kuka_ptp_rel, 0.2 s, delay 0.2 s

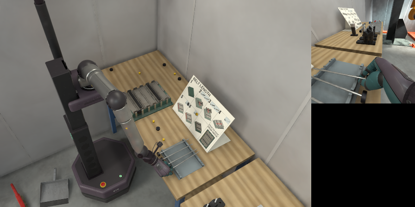R joints 84 81 6 74 -50 -29 73, 289 -603 34, 63 1 -78, 1 -100 0, 0, tips 14 37 125, 17 51 125, 6 44 67, -10 41 60, -21 40 55. Torso joints 881. Base. Camera -173 -1208 1488, 32 57 -75, 87 -49 1

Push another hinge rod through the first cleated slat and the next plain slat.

PTP_REL {A1 1.06, A2 -1.54, A3 0.51, A4 1.13, A5 -10.97, A6 -1.40, A7 5.04}
